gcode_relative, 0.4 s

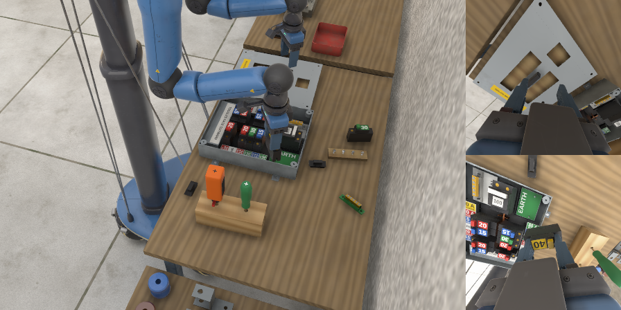R 333 -305 170, 0 -1 -100, 19 -98 1, 43. L 435 117 123, 0 0 -100, 29 -96 0, 60. Base. Camera 189 -1118 1102, 2 63 -78, 100 -4 0

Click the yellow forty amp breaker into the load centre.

T1 G91 G1 X6.0 Y29.5 Z-1.9 A0.2 B0.1 C29.5 S33.6
